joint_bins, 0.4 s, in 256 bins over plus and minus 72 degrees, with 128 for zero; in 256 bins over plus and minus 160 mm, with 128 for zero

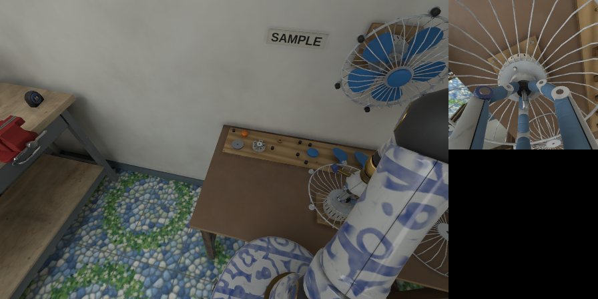R joints 12 27 -17 120 14 31 16, 423 -183 876, 5 -3 -100, 57 -82 5, 19, tips 0 -16 146, 16 9 147, -15 9 146. Torso joints 530. Base. Camera 13 169 1548, 61 14 -78, 23 -97 0

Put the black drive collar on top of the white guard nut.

128 128 128 128 128 128 128 46 128 125 128 131 131 128 125 131 128 128 128 128 128
